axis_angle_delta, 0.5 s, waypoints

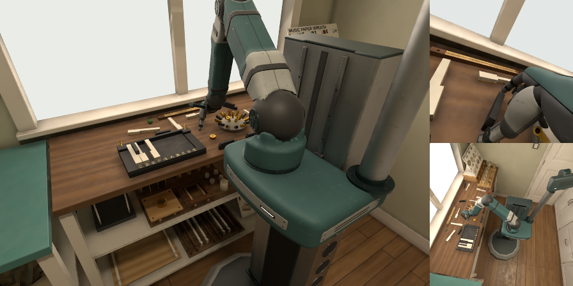R -55 -586 27, 16 -28 -95, -51 -84 16, 59, tips 15 -4 124, 15 97 126, 6 44 74. Base. Camera 428 355 574, -43 -73 -54, -86 51 0

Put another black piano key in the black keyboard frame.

position: 0.0 0.1 0.0; rotation: 0.09 -0.64 0.77 0.1; gripper: 4.1; thumb: 0.0 1.1 0.0; index: 0.0 -0.9 0.0; middle: -0.1 0.0 0.0
base: 0.0 0.0 0.0
